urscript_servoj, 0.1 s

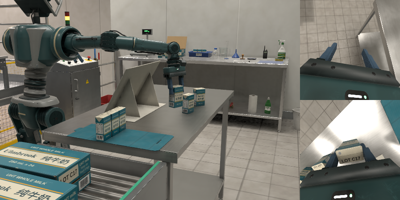R joints 68 101 -79 61 -90 79 67, 219 -778 156, -5 -16 -99, -96 27 0, 63. L joints 60 48 -53 127 47 -90 -126, 488 169 230, 63 -11 -77, -17 -99 0, 78. Torso joints 503. Base. Camera -1141 -1518 471, 81 54 -23, 55 -83 0
servoj([1.1838, 1.7651, -1.3795, 1.0675, -1.5737, 1.3747, 1.1712]) # right
rq_move(109) # right
servoj([1.0484, 0.8364, -0.9298, 2.2134, 0.8283, -1.5771, -2.1990]) # left
rq_move(74) # left
set_torso([0.503])
set_base([0.000, 0.000, 0.0000])

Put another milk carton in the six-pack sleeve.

servoj([1.2125, 1.7739, -1.2517, 1.0661, -1.6486, 1.5087, 1.1544]) # right
rq_move(118) # right
servoj([1.0504, 0.8373, -0.9266, 2.2139, 0.8330, -1.5781, -2.1998]) # left
set_torso([0.502])
set_base([0.000, 0.000, -0.0002])
